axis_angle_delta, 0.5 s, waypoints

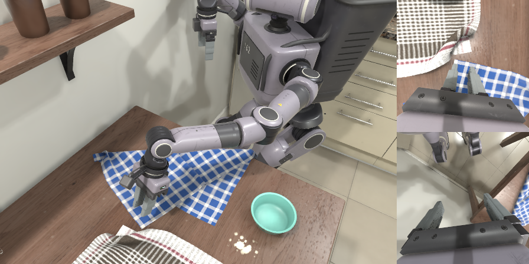R 341 18 978, 0 0 -100, 0 100 0, 94. L 633 520 816, 33 20 -92, 50 -86 -1, 26. Camera 588 935 1486, -17 -69 -70, -97 22 2

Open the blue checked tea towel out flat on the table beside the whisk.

right position: 0.0 0.0 0.0; rotation: 0.52 0.85 0.02 0.1
left position: 0.3 0.2 -0.1; rotation: 0.45 -0.89 -0.08 0.5
